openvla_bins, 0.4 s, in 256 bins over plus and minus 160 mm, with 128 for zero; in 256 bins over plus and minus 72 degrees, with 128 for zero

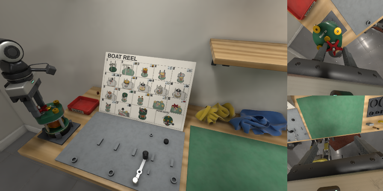R 396 5 199, 0 81 58, 97 13 -18, 110. L -376 47 502, 0 81 58, 28 56 -78, 46. Base. Head 13 36. Camera 482, 0 -81 -58

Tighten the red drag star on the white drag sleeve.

128 128 128 128 128 128 255 126 127 129 128 200 179 84 128 128 128 128 128
